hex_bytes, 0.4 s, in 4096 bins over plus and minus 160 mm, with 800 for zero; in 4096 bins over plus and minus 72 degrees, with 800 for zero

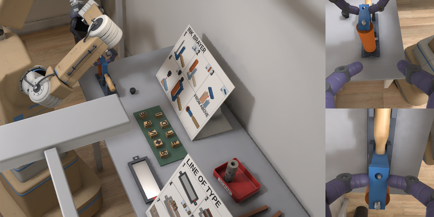R -221 1148 1312, -2 100 5, -91 0 -42, 19, tips 0 -20 132, 0 16 132. L -309 1100 1438, 28 71 -65, -92 0 -39, 46, tips 0 32 146, 0 -31 147. Base. Camera 1266, 3 74 68, 100 -4 0

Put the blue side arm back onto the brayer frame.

7FE7FB8038008008000008005BB870800ACB8577FD7FB800800800800A23800800800800800800800800800
